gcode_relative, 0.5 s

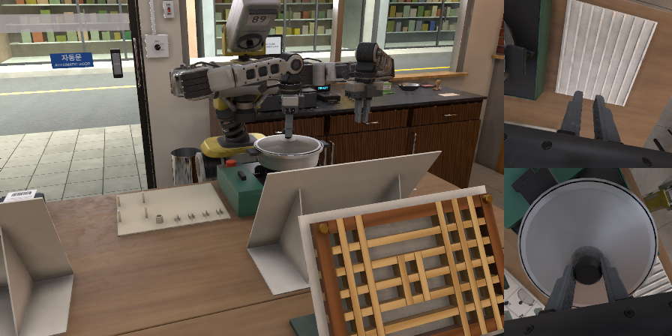R 329 53 203, 0 0 -100, -94 35 0, 34. L 341 306 225, 0 0 -100, 1 100 0, 16. Base. Camera 1477 -443 564, -89 29 -36, 31 95 -1

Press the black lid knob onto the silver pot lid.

T1 G91 G1 X0.0 Y0.2 Z-2.0 A0.4 B0.1 C-15.5 S0.0
